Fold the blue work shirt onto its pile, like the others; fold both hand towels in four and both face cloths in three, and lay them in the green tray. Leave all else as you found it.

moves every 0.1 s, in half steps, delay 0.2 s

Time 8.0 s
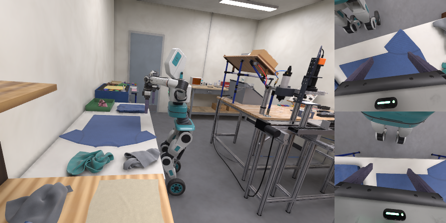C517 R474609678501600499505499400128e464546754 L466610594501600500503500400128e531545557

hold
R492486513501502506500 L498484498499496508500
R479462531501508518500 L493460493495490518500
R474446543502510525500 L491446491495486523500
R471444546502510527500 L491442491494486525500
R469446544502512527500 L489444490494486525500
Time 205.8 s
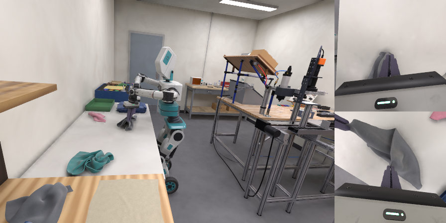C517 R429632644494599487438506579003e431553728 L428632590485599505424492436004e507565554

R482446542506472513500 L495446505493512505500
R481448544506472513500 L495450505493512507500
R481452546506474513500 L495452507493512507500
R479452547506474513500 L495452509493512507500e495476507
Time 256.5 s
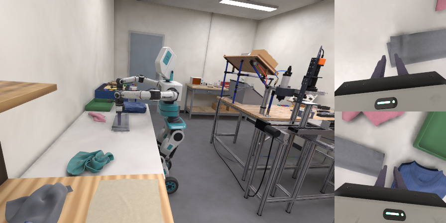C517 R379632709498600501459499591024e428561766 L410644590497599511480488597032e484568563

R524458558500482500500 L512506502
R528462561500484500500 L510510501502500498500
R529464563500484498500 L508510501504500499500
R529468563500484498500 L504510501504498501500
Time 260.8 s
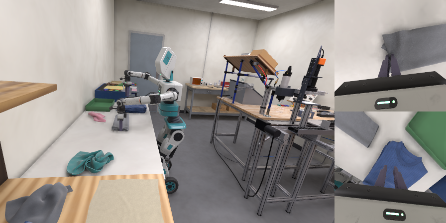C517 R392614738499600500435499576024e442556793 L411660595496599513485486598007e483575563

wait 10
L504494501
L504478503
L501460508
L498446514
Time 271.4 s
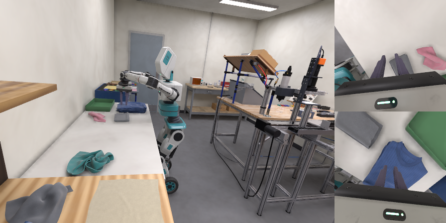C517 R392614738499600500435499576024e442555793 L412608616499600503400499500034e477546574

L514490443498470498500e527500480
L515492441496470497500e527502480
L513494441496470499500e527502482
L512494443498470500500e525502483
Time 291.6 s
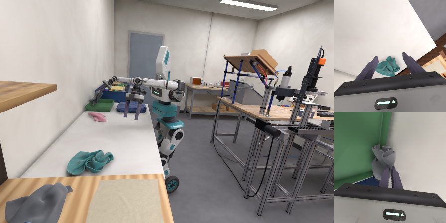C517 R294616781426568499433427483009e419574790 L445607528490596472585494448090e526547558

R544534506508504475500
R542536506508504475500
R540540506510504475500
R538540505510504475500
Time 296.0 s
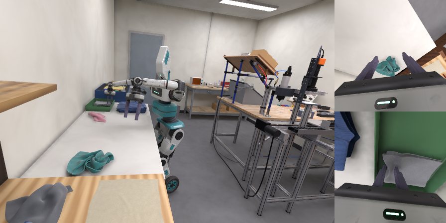C517 R324655786486597522402490482030e407575777 L445607528490596472585494448090e526547558

R512450504500500502500
R510434503498500502500
R510426497497500504500
R512424490495500503500
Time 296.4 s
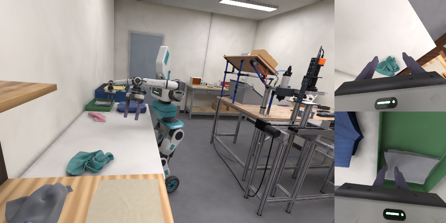C517 R326647786485597521402489482030e411572781 L445607528490596472585494448090e526547558

R517428482495500503500
R518432472495498503500
R519436464493498503500
R522440459494500501500
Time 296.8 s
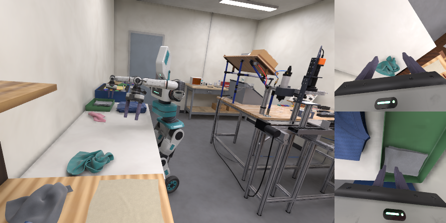C517 R329630783482597518403485482030e416570786 L445607528490596472585494448090e526547558

R523446453496500501500
R524450447496500501500e508486503
R521458451496500501500
R514468462496500501500
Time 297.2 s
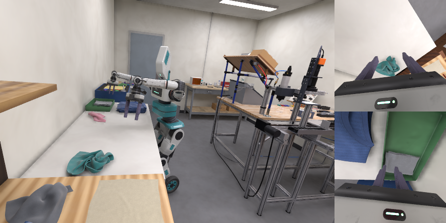C517 R334617774480597514403482482030e418568788 L445607528490596472585494448090e526547558

R507484477
R503494490
hold
hold
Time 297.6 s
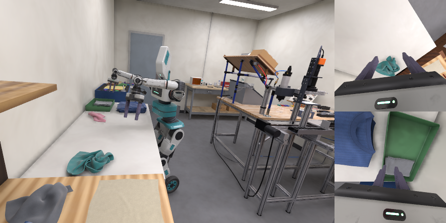C517 R337611767479597512403481482030e418567788 L445607528490596472585494448090e526547558

hold
R507494483500498500505 L497506492498504502460
R516486462502496498500 L495512481498512502460
R522480443503496496500 L494516473497518504460
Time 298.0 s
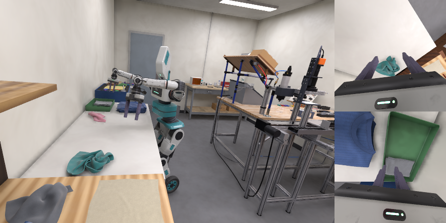C517 R337611765479597512404481482030e417567788 L445607528489595472585494447090e526547557

R528476433503494494497 L490520468497520506500e511510496
R532476430503494494500 L488522468495522503461
R535476428501494496500 L488520468495522503500
R535476428501494496500 L488522468497522506500
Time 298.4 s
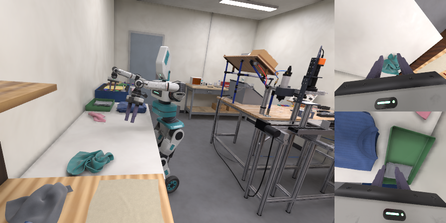C517 R344606751481597513404485477035e415564784 L443612521482594472576495435050e528550556

R535476428503494494500e486470474 L488524468497522506500
R537480429503494494500 L488526470495522505500
R536484431503494494500 L488526472495524505500
R538488431501494494500 L488524474495524505500
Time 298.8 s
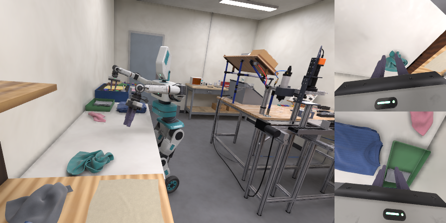C517 R352601735483598514405488473032e411558778 L440617514474593473564496423032e530554555

R539490429501494494500 L485524476495522505500
R541492427499492494500 L486526474495520505500
R541494425495490493500 L488528474497520504500
R541494425493490493500e490480470 L487530476497520504500
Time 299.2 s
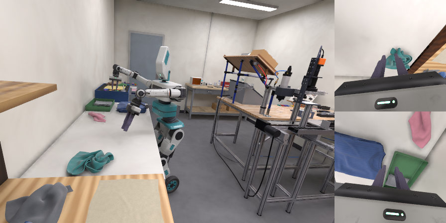C517 R360599719487598515406492468032e407554771 L437623508466591475550495413032e530559553

R543494427493490493500e492480471 L485530478495518503500
R545494428493490495500e490484468 L485530480495518503500
R545496428493490493500e489486466 L485532480498518502500
R545496430493490493500e489486464 L485532480498518502500
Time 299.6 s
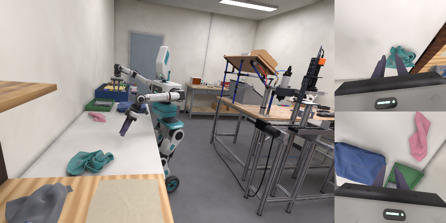C517 R370597703490599509408494461032e405550764 L434629503461590479537494407032e527563553

R545496430493490493500e491486464 L483534479497518504500
R547498430493490493500 L484534482497518504500
R549498430493490493500 L484534482495518503500
R548500432493490493500 L484536482495518503500
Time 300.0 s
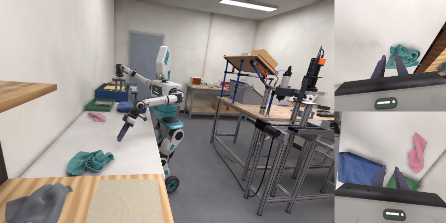C517 R381596687495600504411497454032e403547755 L430637499457589484523493403032e522569553

R548500436493492495500 L484534484497518504500
R538500449495494495500 L488528488498514502500
R525500465497494495500 L491518493498508502500
R512500484 L494508497498504502500
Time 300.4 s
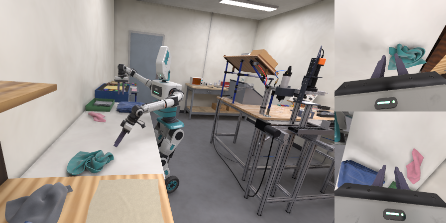C517 R391596674498600500414499448032e401545747 L427644495453587488510492401032e515575553

R505500495 L498502498
hold
hold
hold
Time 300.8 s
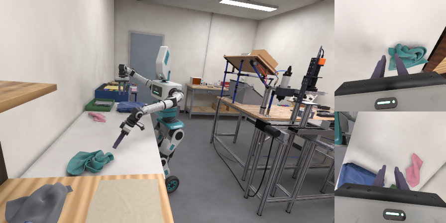C517 R393596671500600499415499447032e401545745 L426645495452587488509491401032e514576554

hold
hold
R498498500
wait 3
L494508497498502502503
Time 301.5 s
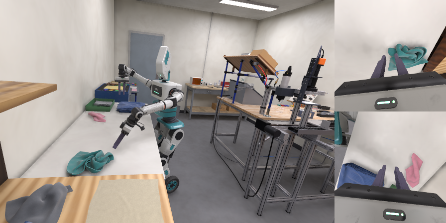C517 R392596671500600499415499447032e401545745 L426645494452587488509491401032e514576554

L487518492495504503500
L483528489493506507500
L481532489493506509500
L481538489495504507503
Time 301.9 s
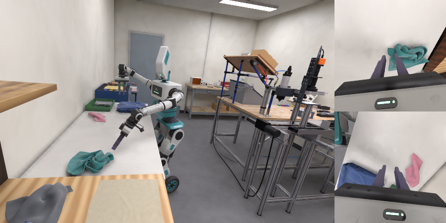C517 R392596671500600499415499447032e401545745 L424649493450585486506488401032e513579554

L483538493497502504495
L488532496500500502500
L494520497
L496510497
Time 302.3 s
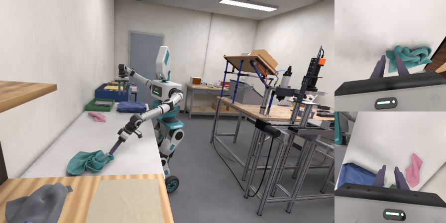C517 R392596671500600499415499447032e401545745 L421657491446583486505486401030e507585556

hold
hold
hold
hold
